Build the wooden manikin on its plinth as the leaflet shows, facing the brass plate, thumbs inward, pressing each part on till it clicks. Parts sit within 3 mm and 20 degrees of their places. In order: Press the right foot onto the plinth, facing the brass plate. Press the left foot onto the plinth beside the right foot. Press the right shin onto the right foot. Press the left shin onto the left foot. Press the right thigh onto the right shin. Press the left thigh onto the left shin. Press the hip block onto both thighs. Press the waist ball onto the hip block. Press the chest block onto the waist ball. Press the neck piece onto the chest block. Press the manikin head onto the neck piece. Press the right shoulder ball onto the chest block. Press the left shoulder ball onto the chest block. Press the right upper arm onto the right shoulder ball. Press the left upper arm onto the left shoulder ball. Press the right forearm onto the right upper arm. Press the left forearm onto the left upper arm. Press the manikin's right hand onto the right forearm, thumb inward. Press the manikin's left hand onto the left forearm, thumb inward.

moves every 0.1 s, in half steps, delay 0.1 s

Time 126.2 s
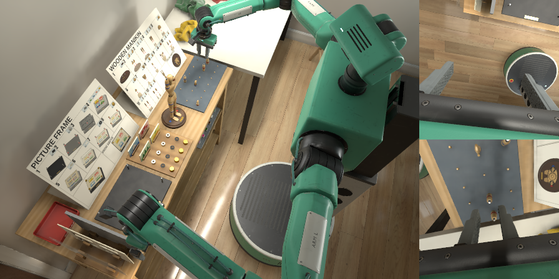C560 R504784534499600500409499542029e594714555 L470723305499600500536500593110e548677255

R530560562e526520505
R523550547
R515540529
R507522511
hold
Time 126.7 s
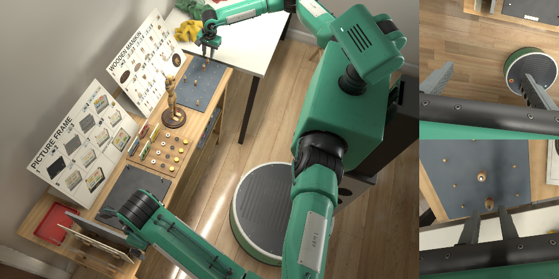C560 R510798547499600500409499542029e601718556 L470723305499600500536500593110e548677255

R503498499
R503498499
hold
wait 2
R501498498
hold
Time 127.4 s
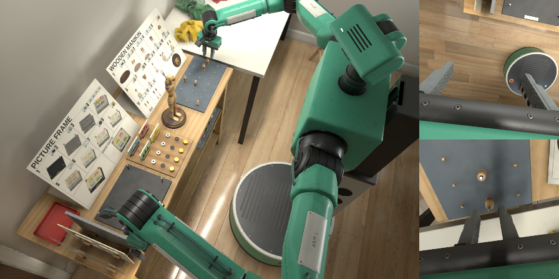C560 R510798546499600500409499542029e601719556 L470723305499600500536500593110e548677255

hold
R500518500
R499538502
R501544503
R504538501
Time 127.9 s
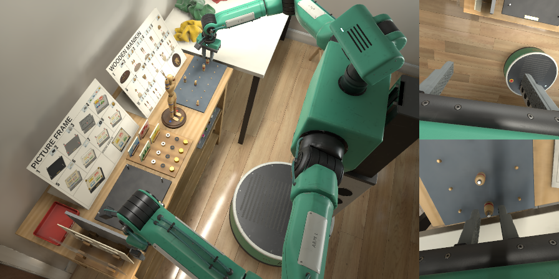C560 R510805547499600500409499542029e599722555 L470723305499600500536500593110e548677255

R503522499
hold
R502500501
R502500501499500502471
hold
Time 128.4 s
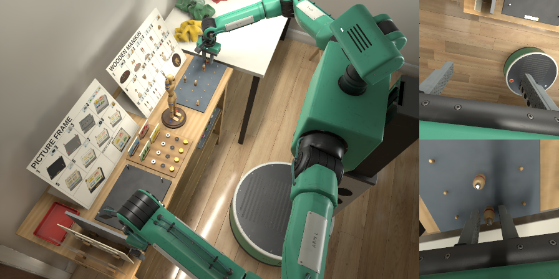C560 R510808546499600500409499542029e599723555 L470723305499600500536500593110e548677255

hold
hold
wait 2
R500474496499500497500
R497448486
R487432465
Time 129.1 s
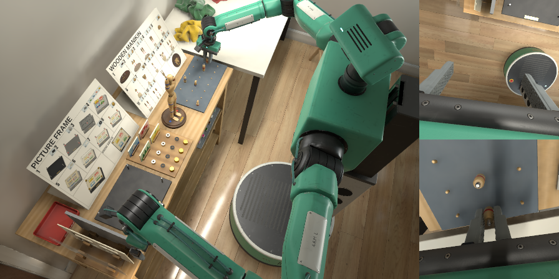C560 R509805546499600499409500542015e599723555 L470723305499600500536500593110e548677255

R478426445501500498500
R472422432e462472492
R469424429
R469428429
R468430426
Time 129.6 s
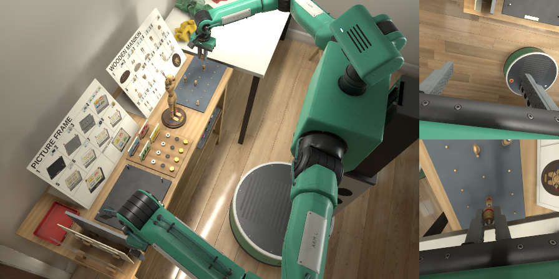C560 R501783527500600500409500542015e591714553 L470723305500600500536500593110e548677255

R469430424
R469432424
R468434426
R467434423
R467434422
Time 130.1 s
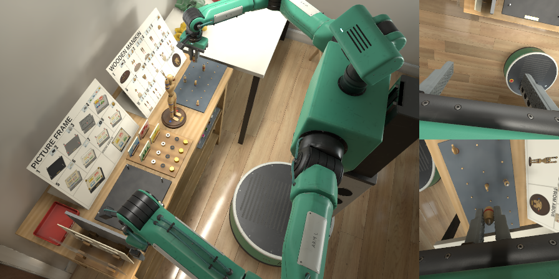C560 R493766508500600500409500542015e579710548 L470723305499600500536500593110e548677255

R467436422e438468460
R467438422
R465438423
R466440421
R466444421
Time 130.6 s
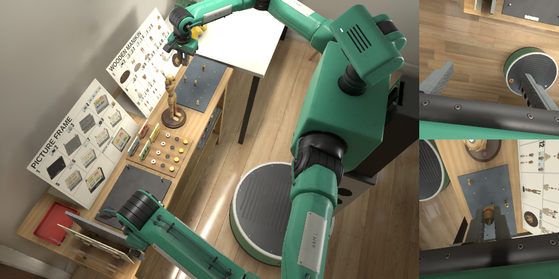C560 R481747483501600500409501542015e560700534 L470723305499600500536500593110e549677255

R469454424
R471464429499498502500
R480486450
R491506473
R497508490
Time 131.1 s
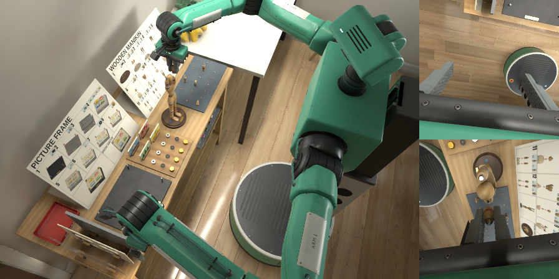C560 R474741467500600500409500541015e550697523 L470723305499600500536500593110e549677255

hold
hold
hold
hold
hold
hold
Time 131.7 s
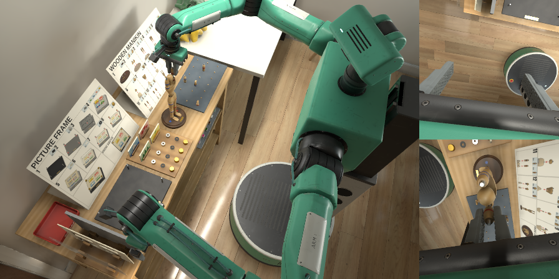C560 R474741467500600499409500541015e549697522 L470723305499600500536500593110e549677255

R505498504
hold
hold
hold
R501500498
R500502496
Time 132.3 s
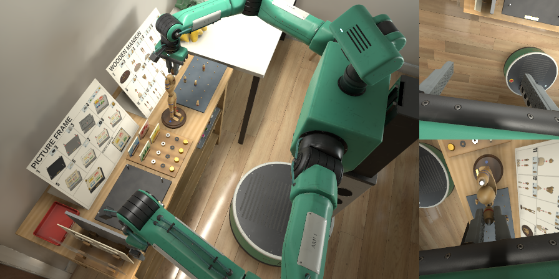C560 R474741467500600499409500541015e549697523 L470723305499600500536500593110e549677255

R500504496
hold
R502504501
R504508501
R504508501
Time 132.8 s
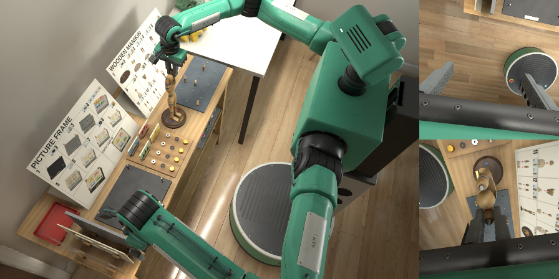C560 R474743466500600499409500541015e549698522 L470723305499600500536500593110e549677255

R504508501
R504508501
R502508501
R502508501
R504508501
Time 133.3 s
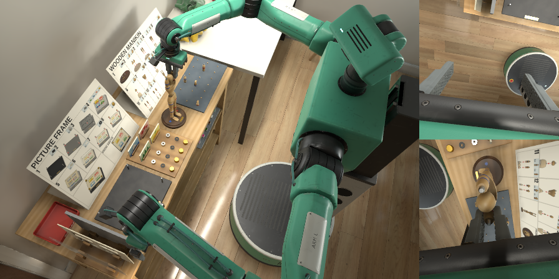C560 R474745466500600499409500541015e549699522 L470723305499600500536500593110e549677255

R504510501
R502500501500500500500
hold
hold
hold
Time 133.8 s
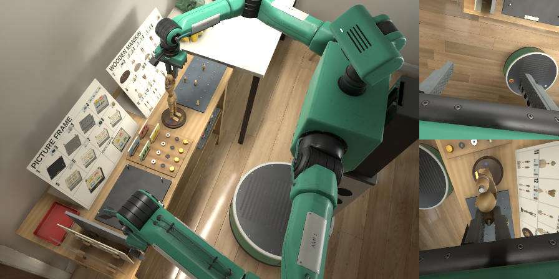C560 R474745466500600499409500541015e549699522 L470723305499600500536500593110e548677255

R504500501
hold
hold
R502500501500500500514
R504500501500500500509
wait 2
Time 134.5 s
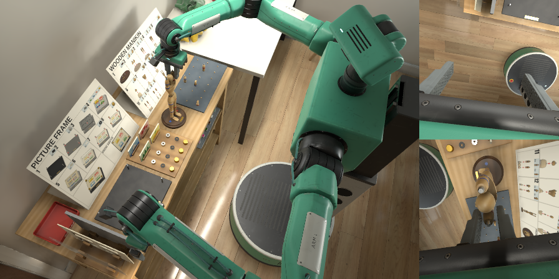C560 R474745466500600499409500541024e549699522 L470723305499600500536500593110e549677255

R502496501
R502480501
R504456501502500501500
R505446510502500501505
R506452519
R509482540
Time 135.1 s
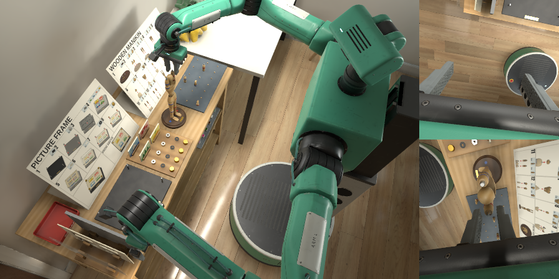C560 R474736467500600500409500541029e550694523 L470723305499600500536500593110e549677255

R512518560500500500497
R515548570
R514562571
R513570567
R515576563
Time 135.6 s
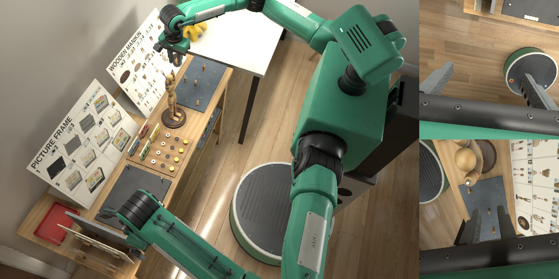C560 R477746484500600500409500541026e558701533 L470723305499600500536500593110e549677255

R514578561
R512578560
R512580558499502502500
R513582556
R512582554
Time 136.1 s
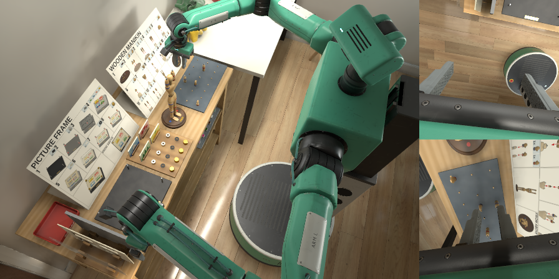C560 R479769501499600500409499542026e567712539 L470723305499600500536500593110e549677255

R511582551
R510582547
R508578541
R507564528
R505546515
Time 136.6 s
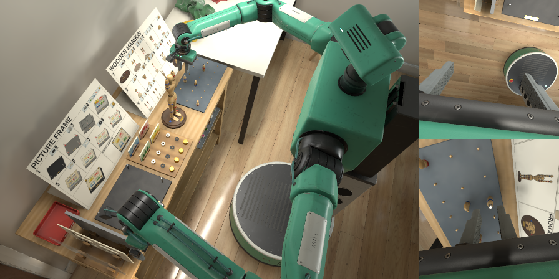C560 R481790512499600500409499542026e570720541 L470723305499600500536500593110e549677255

R504524506
hold
hold
hold
R502498501
R502504501
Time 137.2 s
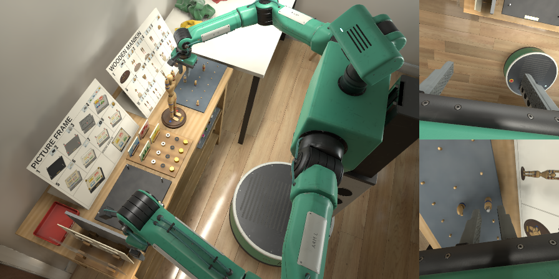C560 R482796514499600500409499542026e571723540 L470723305499600500536500593110e549677255

R503522499
R503538497
R503544497
R504538500
R504520501
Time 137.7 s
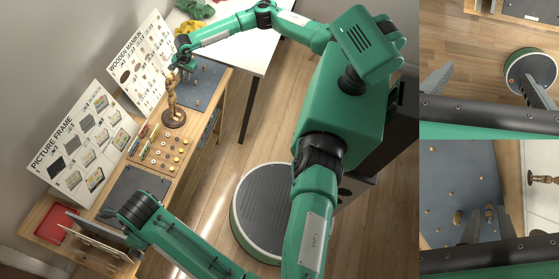C560 R482805514499600500409499542026e570726539 L470723305499600500536500593110e549677255

hold
R502500501
R502500501498500499474
hold
hold
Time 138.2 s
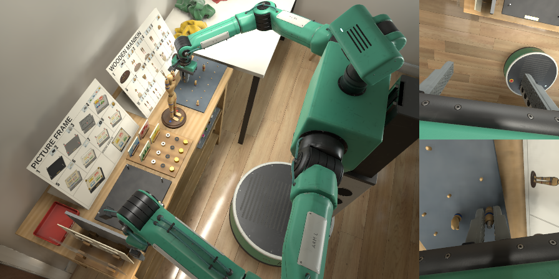C560 R482807514500600499409500542012e570728538 L470723305499600500536500593110e549677255

hold
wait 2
R502472501e497482503
R501442498
R500420489
R499406480
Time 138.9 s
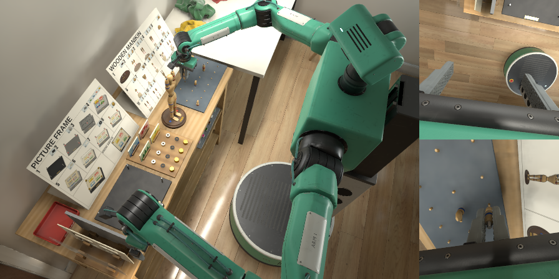C560 R482796513499600500409500542012e570722540 L470723305499600500536500593110e549677255

R494398470
R493400461
R492404454
R492408452
R490408447
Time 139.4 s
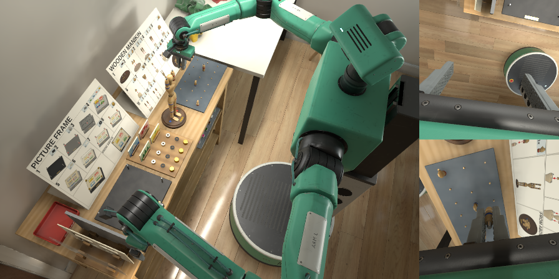C560 R479771503499600500409500542012e567713540 L470723305499600500536500593110e548677255

R491412445
R489412443
R488416440
R487418438
R486420435502500501500
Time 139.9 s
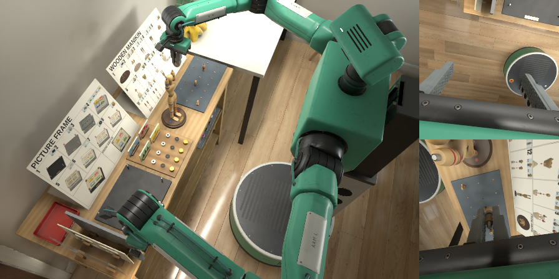C560 R476747486500600499409500542012e559702533 L470723305499600500536500593110e549677255

R485422430
R485426426e458454446
R486434424
R484444422
R488472429
